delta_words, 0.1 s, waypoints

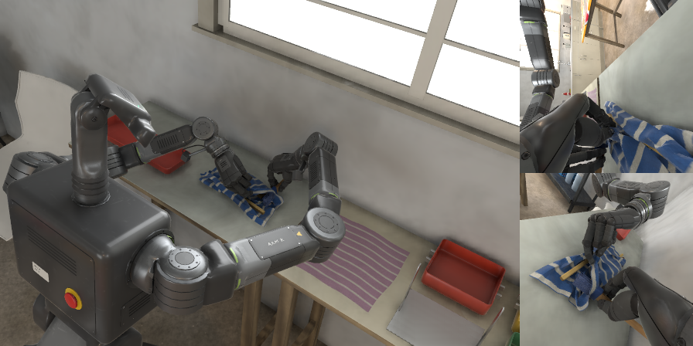R 123 934 1061, 4 99 10, -88 -1 47, 0, tips 19 41 124, 24 57 127, 7 53 125, -10 43 56, -22 42 51. L 24 936 1034, 65 76 9, -13 0 99, 0, tips 14 -40 125, 24 -49 125, 7 -51 128, -10 -43 56, -22 -41 51. Base. Camera 1757, 4 64 77, 100 -7 0

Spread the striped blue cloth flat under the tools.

R left 2 up 1 away 2 tipaway 1 ccw 3 tipleft 2t504538477i494477490m498481488r500499501l500499501 L right 2 up 1 away 4 cw 2t507457474i492520489m496524483r500500500l501501501 B500500499
